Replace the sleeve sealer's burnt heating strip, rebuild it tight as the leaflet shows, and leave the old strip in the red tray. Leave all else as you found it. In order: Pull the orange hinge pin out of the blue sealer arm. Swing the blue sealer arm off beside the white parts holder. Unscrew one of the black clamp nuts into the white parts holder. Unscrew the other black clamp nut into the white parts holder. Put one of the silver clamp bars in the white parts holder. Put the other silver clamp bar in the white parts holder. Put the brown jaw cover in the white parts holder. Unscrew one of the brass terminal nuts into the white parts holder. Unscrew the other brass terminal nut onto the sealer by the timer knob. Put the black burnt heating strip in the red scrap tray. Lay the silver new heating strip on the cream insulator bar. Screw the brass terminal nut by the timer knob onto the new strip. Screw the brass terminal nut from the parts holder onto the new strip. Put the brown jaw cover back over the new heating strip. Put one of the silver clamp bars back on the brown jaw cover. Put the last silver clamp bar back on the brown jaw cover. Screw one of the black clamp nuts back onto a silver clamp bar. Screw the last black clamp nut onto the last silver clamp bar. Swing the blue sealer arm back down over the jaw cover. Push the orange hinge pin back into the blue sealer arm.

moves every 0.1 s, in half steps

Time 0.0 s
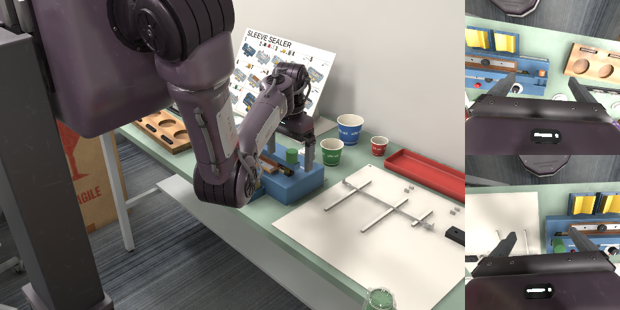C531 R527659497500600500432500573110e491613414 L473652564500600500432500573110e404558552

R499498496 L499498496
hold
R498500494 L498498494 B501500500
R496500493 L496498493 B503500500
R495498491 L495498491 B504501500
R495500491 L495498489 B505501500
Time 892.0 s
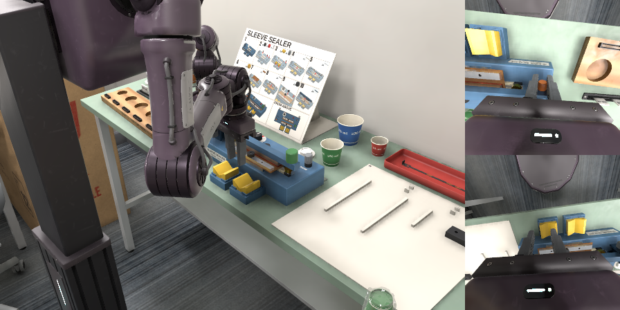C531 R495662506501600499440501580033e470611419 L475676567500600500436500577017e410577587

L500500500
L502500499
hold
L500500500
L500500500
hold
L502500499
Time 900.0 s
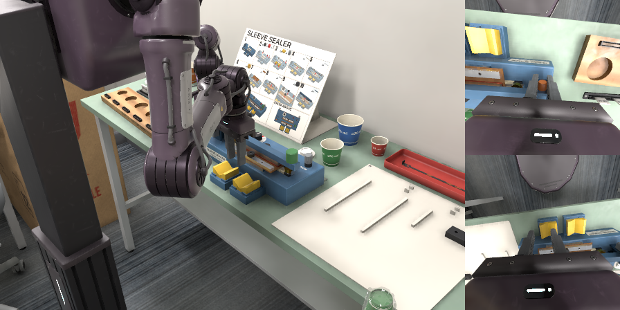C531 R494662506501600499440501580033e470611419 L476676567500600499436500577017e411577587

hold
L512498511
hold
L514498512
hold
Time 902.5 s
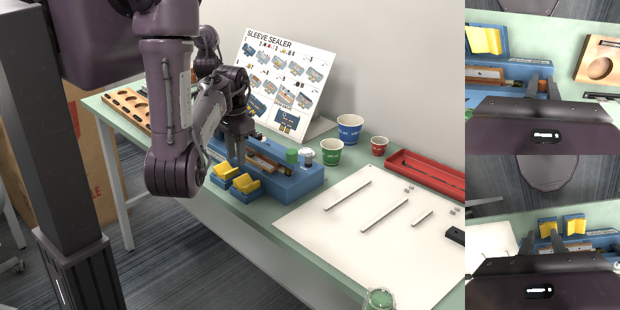C531 R494662506501600499440501580033e470611420 L476676567500600499436501577017e411577587

L506498505
L505500503
L502500501
hold
hold
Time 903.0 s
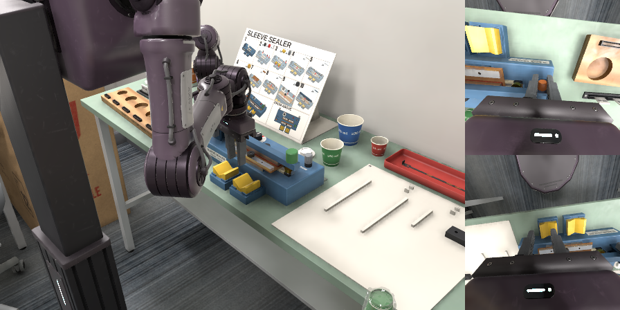C531 R495662506501600499440501580033e470611419 L476676567500600500436500577017e411577587

L502500501500500500500
hold
hold
hold
hold
hold
hold
L500500500
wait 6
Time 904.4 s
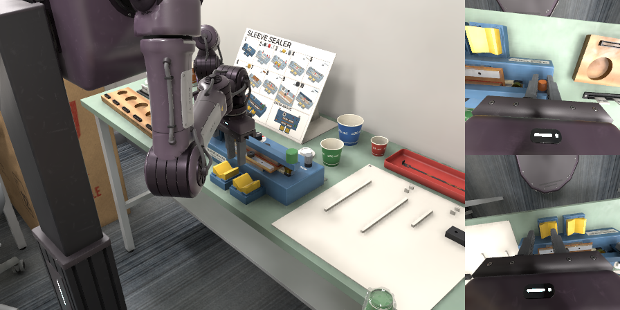C531 R495662506501600499440501580033e470611419 L476676567500600500436500577017e411577587

hold
hold
hold
hold
hold
L499500498
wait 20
L498500499
hold
hold
hold
hold
hold
hold
hold
hold
hold
hold
L497500497
hold
hold
hold
hold
hold
hold
hold
hold
hold
hold
hold
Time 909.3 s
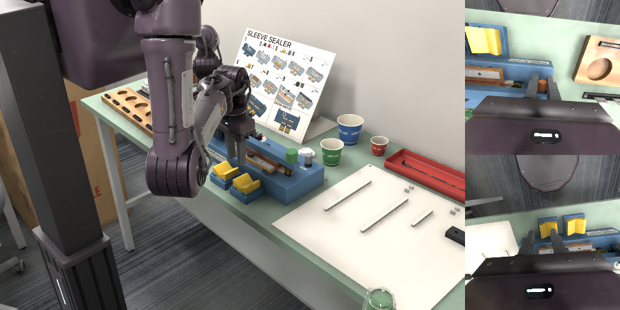C531 R495662506501600499440501580033e470611419 L476676567500600500436500577017e411577587

L497498497
hold
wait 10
L497498497
L494498495
L494500494
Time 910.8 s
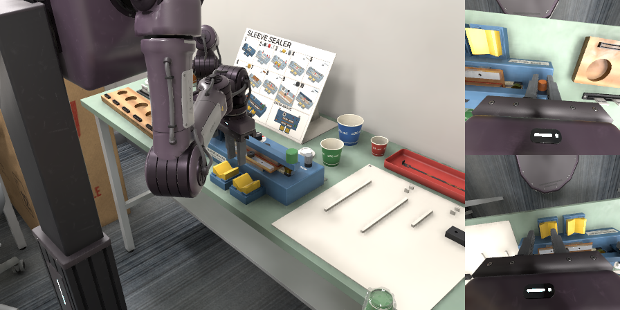C531 R495662506501600499440501580033e470611419 L475676566500600500436500577017e410577587

L493500492
L491498492
L489498493
L489500493
L491500492
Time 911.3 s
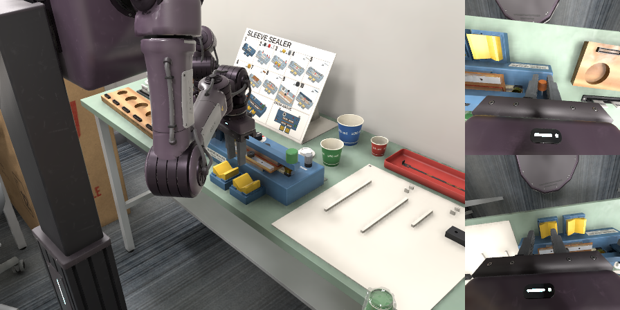C531 R495662506501600499440501580033e470611419 L473676565500600500436500577017e408578587

L491500492
L491498492
L491498490
L491498490
L489498493
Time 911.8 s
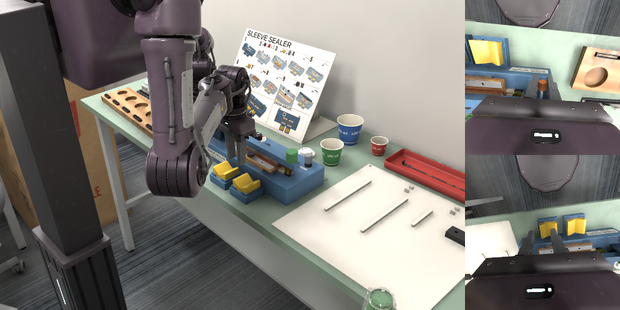C531 R495662506501600499440501580033e470611419 L471676563500600500436500577017e407578587

L489500493
L491500490
L491498490
L491498490
L491498490
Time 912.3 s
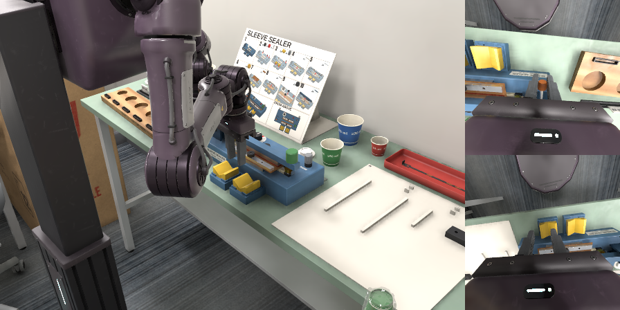C531 R495662506501600499440501580033e470611419 L468676561500600500436500577017e405578587

L491498490
L494498494e501494504
L494500495
L494498495
hold
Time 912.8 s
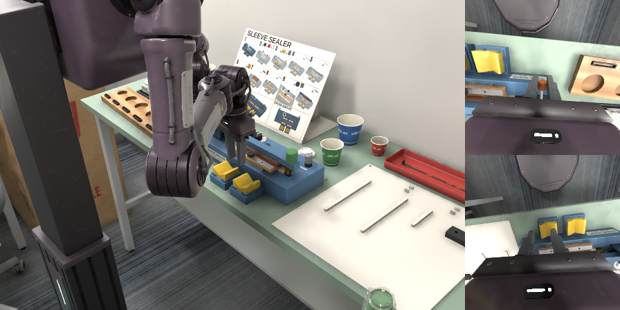C531 R495662506501600499440501580033e470611419 L467676560500600500436500577017e404578588

L496498495
hold
hold
hold
L502500499
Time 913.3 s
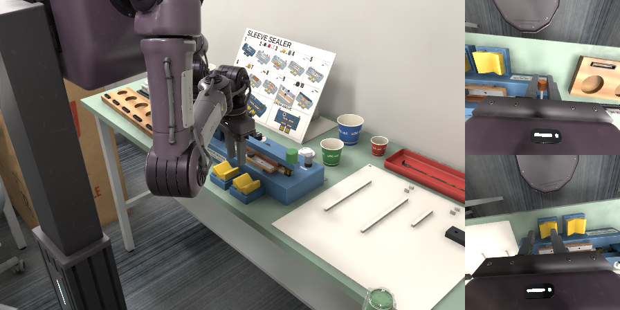C531 R495662506501600499440501580033e470611419 L466676559500600500436500577017e404578588

L505500503
L506498505
L506498505
L506498505
L506498505
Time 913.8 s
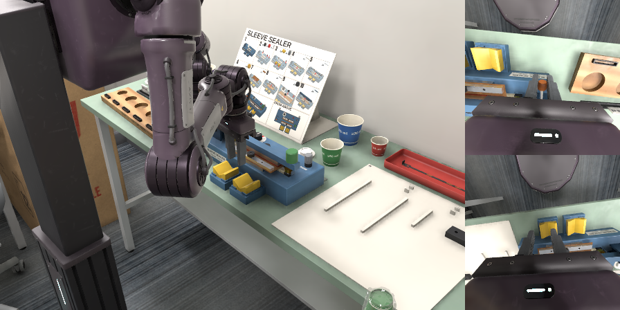C531 R495662506501600499440501580033e470611419 L468676561500600500436500577017e405578588

L505498503
L505498503
L507498504
L507498504
L506500505
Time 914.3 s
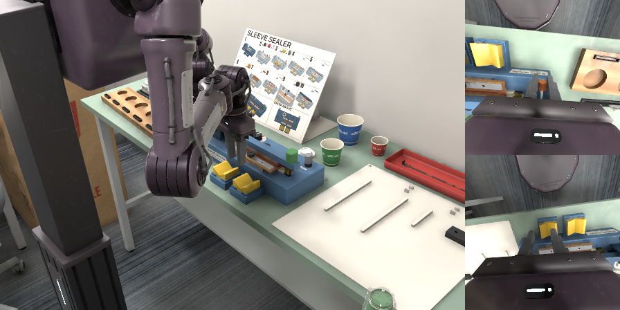C531 R495662506501600499440501580033e470611419 L470676562500600500436500577017e407578588

L505500503
L505498503
L506498505
L506498505
L506500505
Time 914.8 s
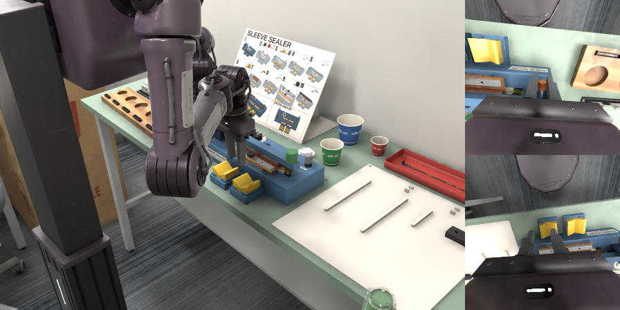C531 R495662506501600499440501580033e470611419 L472676564500600500436500577017e408577587

L506500505
L507498504
L507498504
L506498505
L505498503
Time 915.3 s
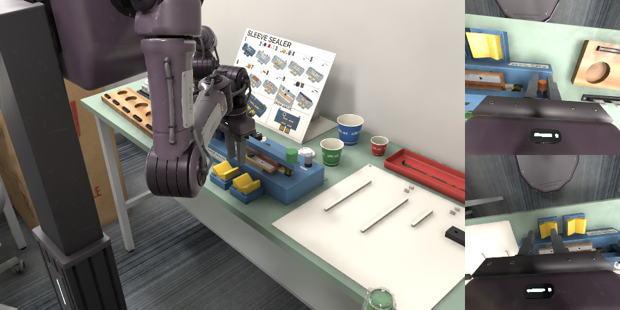C531 R495662506501600499440501580033e470611419 L474676566500600500436500577017e409577587

L507498502
L505498503
L506498505
hold
L502500499
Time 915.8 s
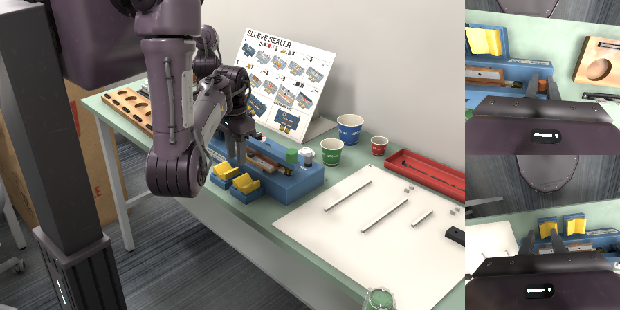C531 R495662506501600499440501580033e470611419 L475676567500600500436500577017e410577587

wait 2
L498498499
hold
L500498500
L502498499
L502498499
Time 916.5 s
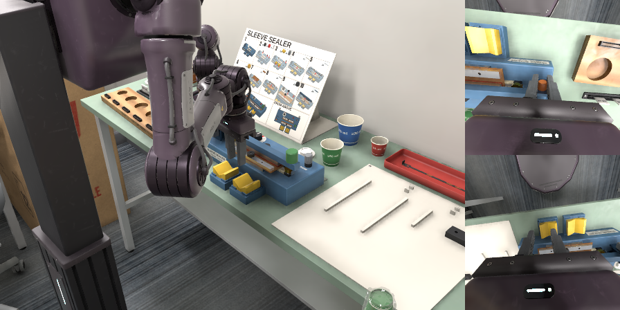C531 R495662506501600499440501580033e470611419 L476676567500600500436500577017e411577587

L502498499
L502498499
L502498501
hold
L503498503501500498500
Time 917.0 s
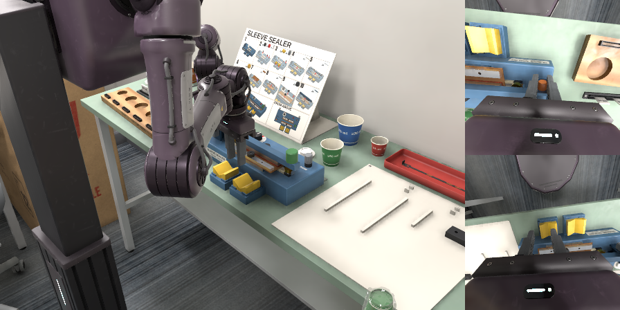C531 R494662506501600499440501580033e470611419 L476676567500600499436500577017e411577587

L504498505
L506498505
L506498506
hold
L509498508
hold
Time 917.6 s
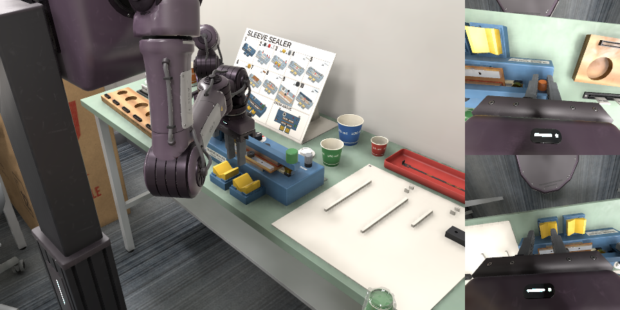C531 R494662506501600500440501580033e470611419 L476676567500600499436501577017e411577587

L511498509503500497500
L512498511
L514498510503498497500
hold
L514496512
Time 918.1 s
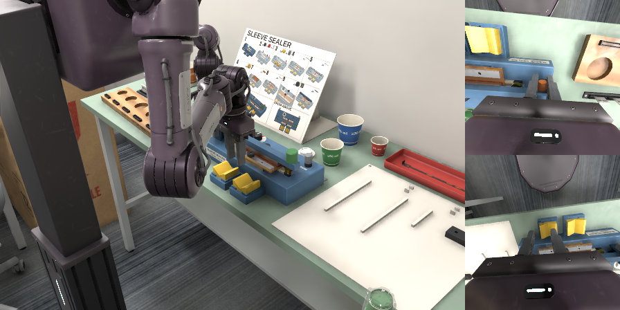C531 R494662506501600500440501580033e470611420 L476676567500600499436500577017e412577587

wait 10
L514498510
L511498509
L509498508
L506498506501500498500
L506498505
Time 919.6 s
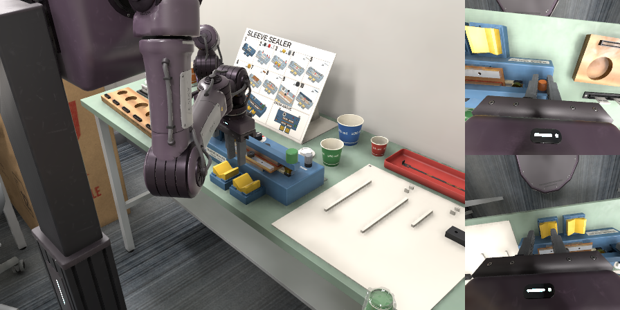C531 R495662506501600499440501580033e470611420 L476676567500600499436500577017e411577587

L503496503
L501496502
L500496500500498500500
L499496498
hold
hold
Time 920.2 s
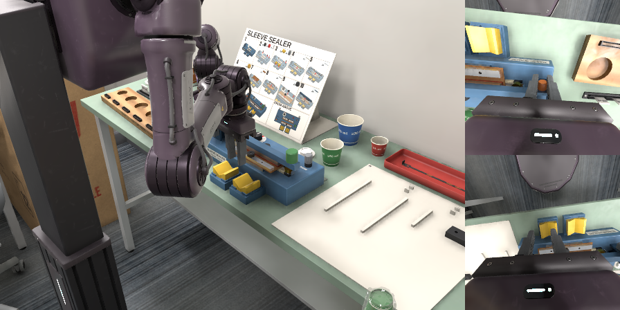C531 R495662506501600499440501580033e470611419 L476676567500600499436501577017e411577587

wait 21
L498498499
hold
hold
hold
hold
hold
hold
hold
hold
hold
hold
hold
hold
L497498497
hold
hold
hold
hold
L499500498
hold
